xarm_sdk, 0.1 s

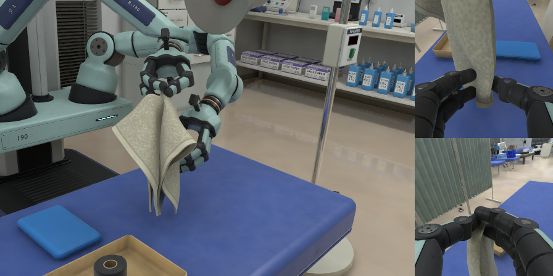R 732 -114 324, 64 -73 -25, -77 -62 -16, 0, tips 0 -15 175, 15 -5 173, -15 7 176. L 716 -52 136, 16 -84 -52, -98 -20 2, 17, tips 0 18 175, 15 -20 177, -15 -22 177. Camera 1395 -732 569, -60 71 -36, 74 66 7
right.set_servo_cartesian([732.4, -113.6, 323.7, -146.9, -72.6, -83.1])
right.set_gripper_position(0)
right.move_thumb(0.0, -15.0, 174.7)
right.move_index(15.2, -5.3, 173.2)
right.move_middle(-15.2, 7.1, 176.3)
left.set_servo_cartesian([716.1, -52.4, 136.1, 177.9, -58.8, -76.8])
left.set_gripper_position(94)
left.move_thumb(0.0, 18.4, 174.6)
left.move_index(15.2, -20.4, 176.7)
left.move_middle(-15.2, -21.6, 176.8)

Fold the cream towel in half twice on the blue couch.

right.set_servo_cartesian([732.2, -113.7, 324.1, -147.1, -72.7, -82.7])
right.move_thumb(0.0, 6.7, 163.6)
right.move_index(15.2, -13.9, 167.7)
right.move_middle(-15.2, -10.5, 168.1)
left.set_gripper_position(106)
left.move_thumb(0.0, 20.4, 175.6)
left.move_index(15.2, -20.9, 177.3)
left.move_middle(-15.2, -21.8, 176.9)
